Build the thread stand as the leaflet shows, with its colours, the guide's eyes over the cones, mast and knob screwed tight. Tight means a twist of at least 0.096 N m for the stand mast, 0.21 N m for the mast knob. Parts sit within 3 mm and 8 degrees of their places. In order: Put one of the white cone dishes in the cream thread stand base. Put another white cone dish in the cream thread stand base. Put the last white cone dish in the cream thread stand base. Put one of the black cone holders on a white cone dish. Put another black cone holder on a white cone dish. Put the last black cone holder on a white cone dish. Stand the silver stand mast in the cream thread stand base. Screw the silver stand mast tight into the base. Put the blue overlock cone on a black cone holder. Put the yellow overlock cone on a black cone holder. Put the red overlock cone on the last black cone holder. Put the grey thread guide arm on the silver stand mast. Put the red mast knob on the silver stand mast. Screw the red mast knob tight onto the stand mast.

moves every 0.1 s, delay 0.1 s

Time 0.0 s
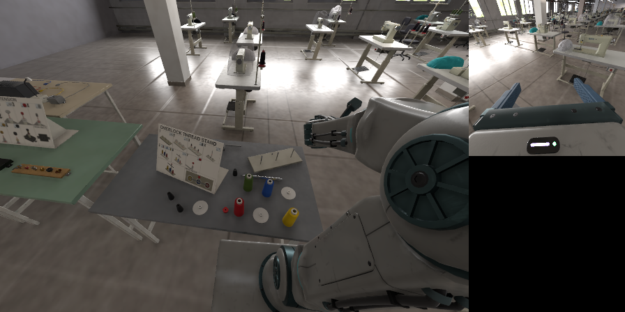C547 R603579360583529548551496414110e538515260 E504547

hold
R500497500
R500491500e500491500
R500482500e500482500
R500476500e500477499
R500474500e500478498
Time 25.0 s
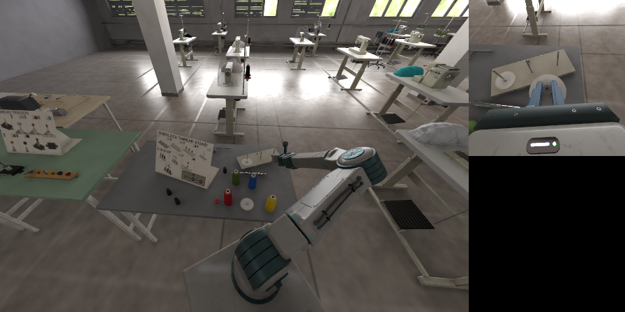C544 R567677436495564576600501506016e589581328 E473544

R510506536500510499500
R508511524500507500500
R505513512500504500500
R502510504
R500506500
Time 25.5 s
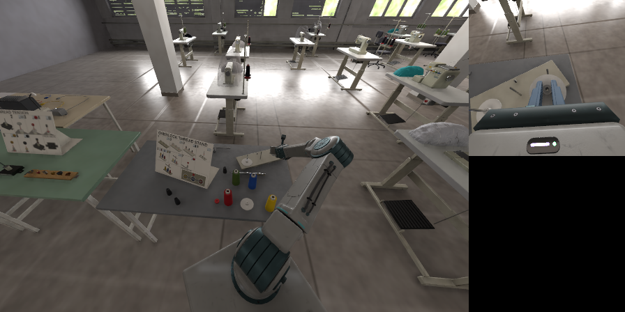C544 R571680453508564576599500489016e577584343 E473544

hold
hold
hold
R501500504
R501500509
R502501516
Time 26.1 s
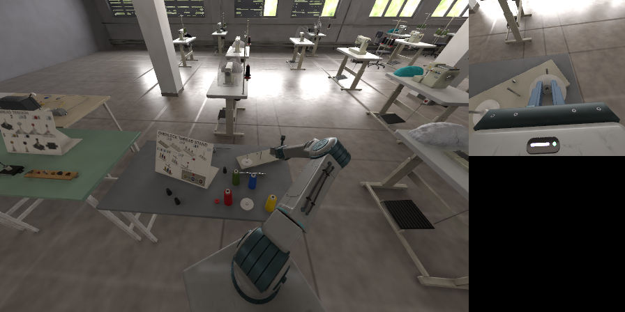C544 R572682454509564576599500489016e577586344 E473544

R502501522
R503501526500501500500
R503501526
R503502522
R502503516
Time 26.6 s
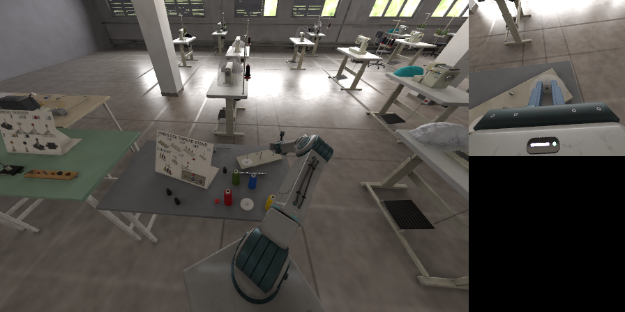C544 R573683466509565576599500488016e568590352 E473544

R501505508
R500506503
R500505501
R500505500
R500504499
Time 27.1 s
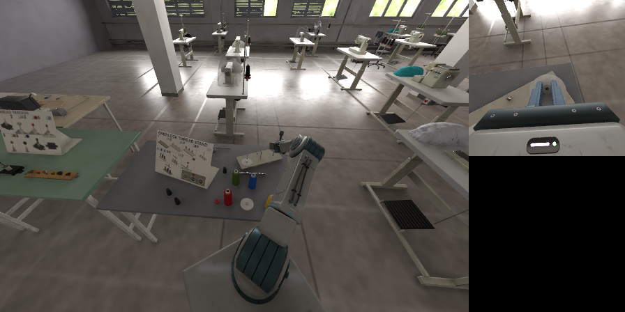C544 R574685470509564576599500488016e564594355 E473544

R500503499
hold
hold
hold
R500504499
R500510499
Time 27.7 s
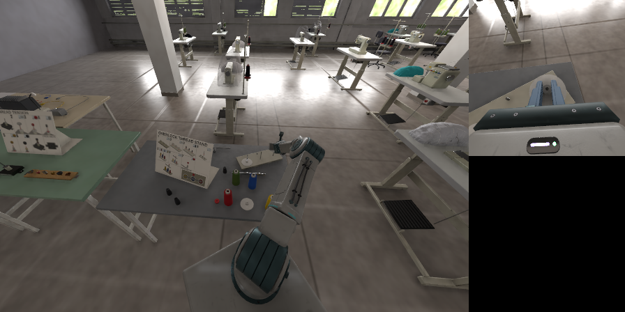C544 R574686470509564576599500488016e565595355 E473544

R500520500
R500526500
R500529499
R501527499
R500521499
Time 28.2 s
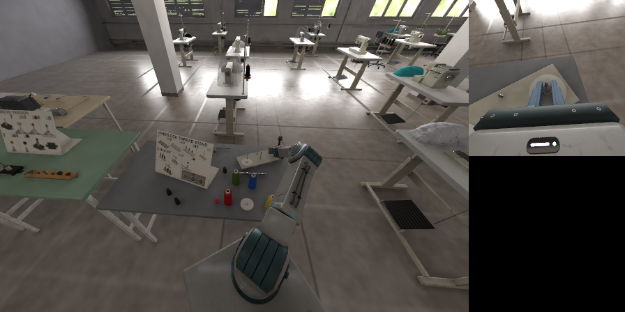C544 R574697470509565576599500488016e566605356 E473544

R500515500
R500508500
R500504500
hold
R500501499500500500526
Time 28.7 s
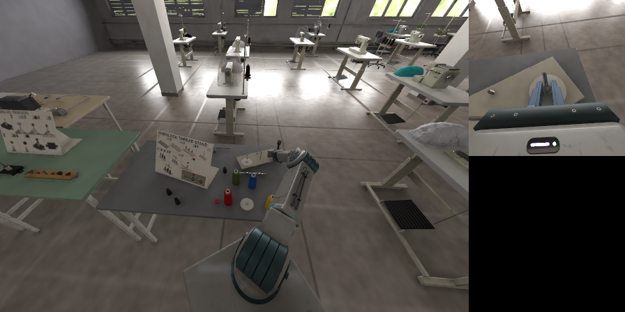C544 R574704470509564576599500488016e566612356 E473544

hold
hold
hold
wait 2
R500496498
R499490494
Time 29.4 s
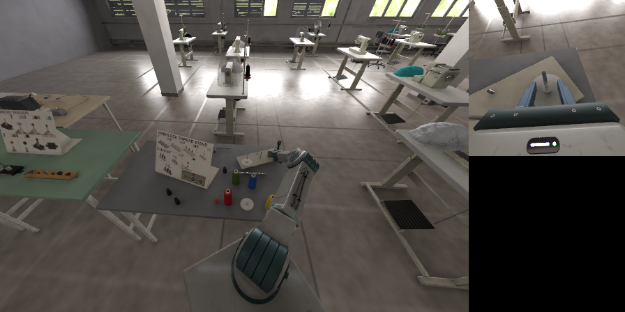C544 R574704470509564576599500488042e567612356 E473544

R497478488500499500500
R495468482500498500500
R493461476500497500500
R490457473500496500500
R487455472500494500500
